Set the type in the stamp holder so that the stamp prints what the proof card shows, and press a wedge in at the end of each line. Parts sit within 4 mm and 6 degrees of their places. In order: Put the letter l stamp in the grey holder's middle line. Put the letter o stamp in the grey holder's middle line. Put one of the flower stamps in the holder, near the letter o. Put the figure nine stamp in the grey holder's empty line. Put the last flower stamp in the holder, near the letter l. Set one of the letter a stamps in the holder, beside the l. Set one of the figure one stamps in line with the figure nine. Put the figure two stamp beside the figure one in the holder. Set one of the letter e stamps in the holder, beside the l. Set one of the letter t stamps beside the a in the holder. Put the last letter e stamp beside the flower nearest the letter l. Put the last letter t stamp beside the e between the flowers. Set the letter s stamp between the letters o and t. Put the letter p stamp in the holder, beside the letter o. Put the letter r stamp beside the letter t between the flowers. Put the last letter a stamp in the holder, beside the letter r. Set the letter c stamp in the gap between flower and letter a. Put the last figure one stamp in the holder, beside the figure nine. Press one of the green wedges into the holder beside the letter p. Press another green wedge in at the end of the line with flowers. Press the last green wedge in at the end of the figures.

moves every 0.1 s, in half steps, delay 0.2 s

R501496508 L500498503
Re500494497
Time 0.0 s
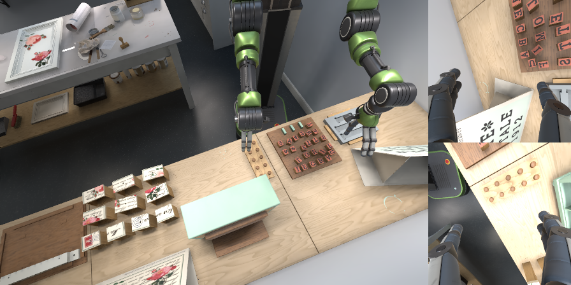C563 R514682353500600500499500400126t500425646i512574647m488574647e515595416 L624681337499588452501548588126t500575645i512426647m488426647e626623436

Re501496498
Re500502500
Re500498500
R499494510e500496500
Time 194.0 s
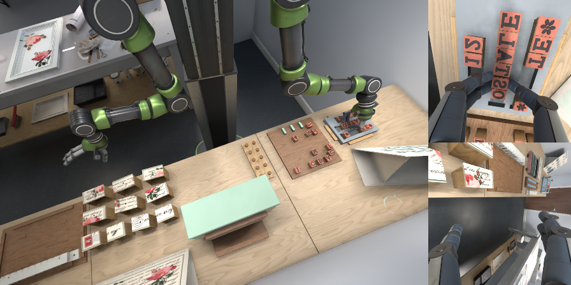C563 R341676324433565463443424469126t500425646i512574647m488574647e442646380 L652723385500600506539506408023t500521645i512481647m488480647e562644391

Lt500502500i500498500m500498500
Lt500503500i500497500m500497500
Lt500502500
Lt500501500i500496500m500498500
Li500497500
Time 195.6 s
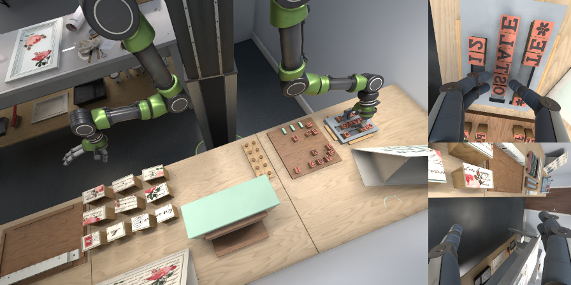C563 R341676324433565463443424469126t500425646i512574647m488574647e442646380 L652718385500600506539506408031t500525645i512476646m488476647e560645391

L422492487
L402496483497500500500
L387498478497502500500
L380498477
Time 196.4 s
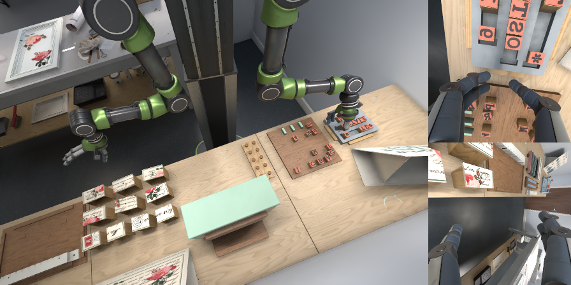C563 R341676324433565463443424469126t500425646i512574647m488574647e442646380 L624716379500600505538505408031t500525645i512476646m488476647e531647389

L432510487
L457508492497500500500
L477508496
L490504499
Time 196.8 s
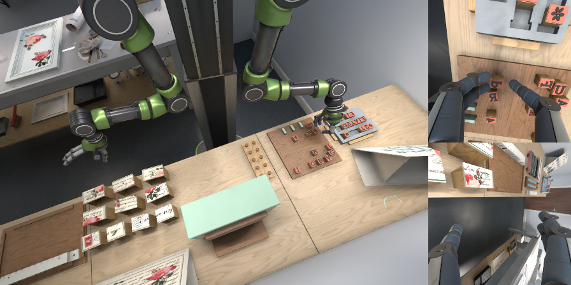C563 R341676324433565463443424469126t500425646i512574647m488574647e442646380 L610717376499600504538504408031t500525645i512476646m488476647e519646389

hold
hold
hold
hold
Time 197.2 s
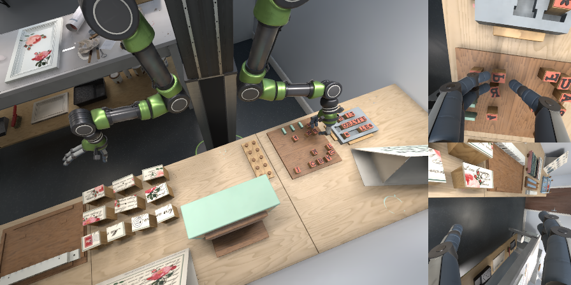C563 R341676324433565463443424469126t500425646i512574647m488574647e442646380 L609718376499600503538503407031t500525645i512476646m488476647e518646389

hold
L502500501
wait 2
L500508503503498503500
L499516504506496502500
L499522504
L500524503
L500522503
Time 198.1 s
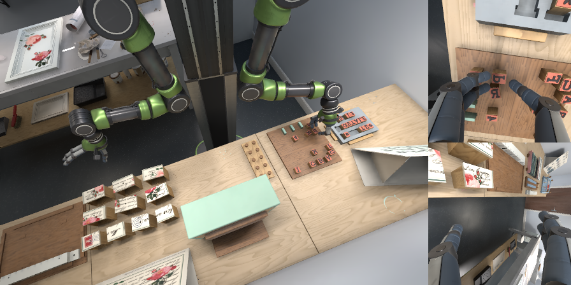C563 R341676324433565463443424469126t500425646i512574647m488574647e442646380 L608720376498600505539506408031t500525645i512476646m488476647e519646389

L502518501
hold
L500506500
hold
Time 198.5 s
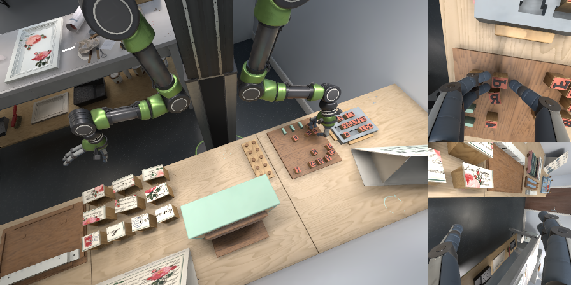C563 R341676324433565463443424469126t500425646i512574647m488574647e442646380 L609723377498600506539506408031t500525645i512476646m488476647e520646389

hold
L499500502t500497500i500503500m500504500
Lt500496500i500504500m500505500
Lt500496500
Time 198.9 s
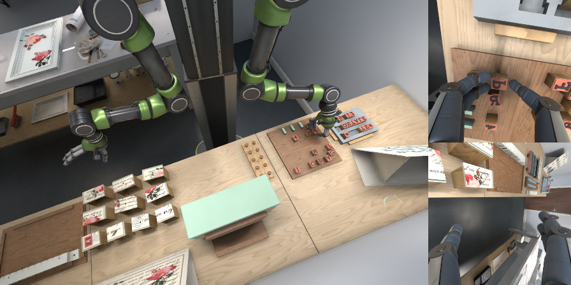C563 R341676324433565463443424469126t500425646i512574647m488574647e442646380 L609723377498600506539506408030t500524645i512477646m488477646e520646389

Lt500496500i500504500m500505500
Lt500499500i500499500m500501500
Lt500497499i500502500m500503499
Lt500493498i500504499m500505498
Lt500492497i500507498m500507497
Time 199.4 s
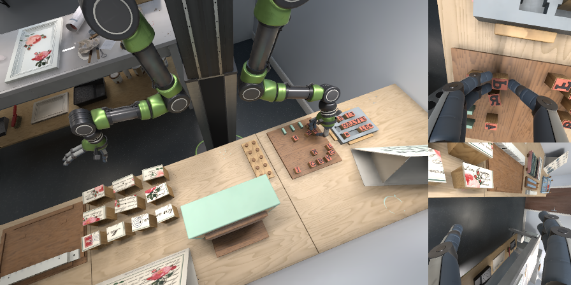C563 R341676324433565463443424469126t500425646i512574647m488574647e442646380 L608723377498600506539506408025t500522646i512479646m488480647e520646389

Li500506498
Lt500492497i500507498m500507498
Lt500492498
L502494501
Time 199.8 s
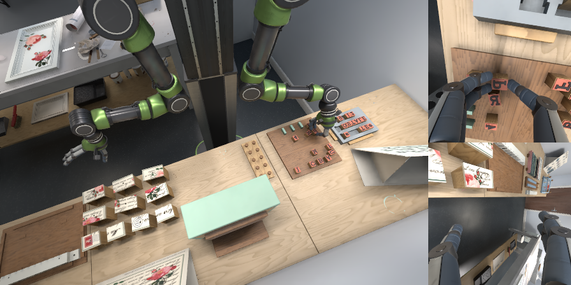C563 R341676324433565463443424469126t500425646i512574647m488574647e442646380 L608723377498600506539506408023t500521645i512480646m488481646e520646389

L500484503
L500468503
L499454502
L497450500
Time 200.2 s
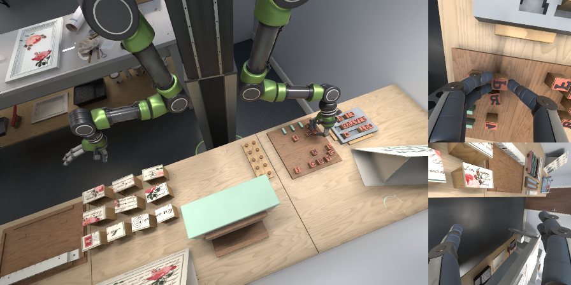C563 R341676324433565463443424469126t500425646i512574647m488574647e442646380 L609722377498600506539506408023t500521645i512480646m488481646e519646389

L497452500502502501500
L500464500502508501500
L503478500500516500500
L510492501500526500500
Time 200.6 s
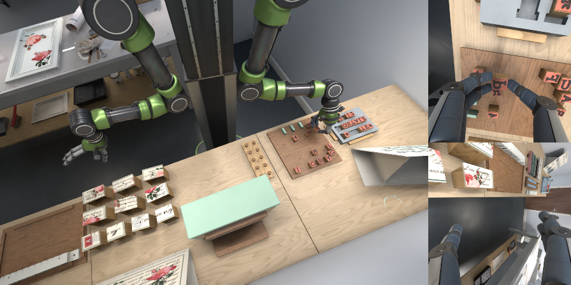C563 R341676324433565463443424469126t500425646i512574647m488574647e442646380 L608714377498600506538507408023t500521645i512480646m488481646e518646389

L514498502500536500500
L516500503502544501500
L517500504502548501500
L517500504504550501500
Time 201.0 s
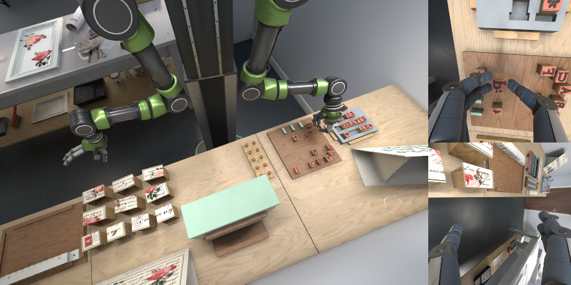C563 R341676324433565463443424469126t500425646i512574647m488574647e442646380 L610713377499600507525507403023t500521645i512480646m488481646e522646389

L517498504504550501500
L516498503507550501500
L516498503508550499500
L517500501510550498500
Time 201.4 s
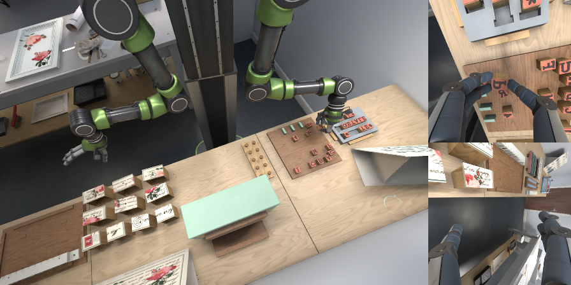C563 R341676324433565463443424469126t500425646i512574647m488574647e442646380 L613713377501600509498509400023t500521645i512480646m488481646e528647389

L516500500510550498500
L516498500511550496500
L514498502511550496500
L514500502512550495500
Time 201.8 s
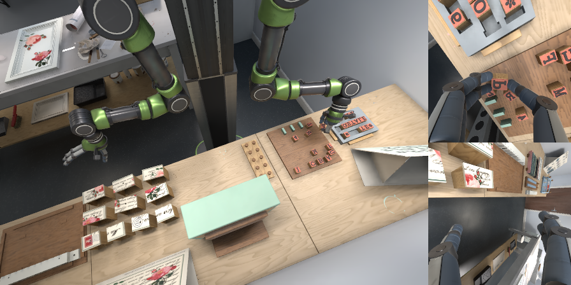C563 R341676324433565463443424469126t500425646i512574647m488574647e442646380 L615713378505599514471514405023t500521645i512480646m488481646e533648390

L516500503512550495500
L516500503512550492500
L513500503512550492500
L513500503511550491500
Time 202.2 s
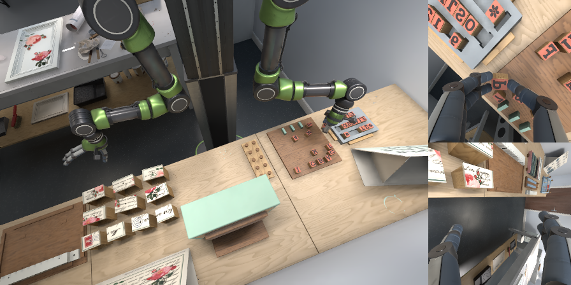C563 R341676324433565463443424469126t500425646i512574647m488574647e442646380 L618713378512598518447522418023t500521645i512480646m488481646e536648389

L513498503509550492500
L515498504506550492500
L515498504506550492500
L515500504505550491500
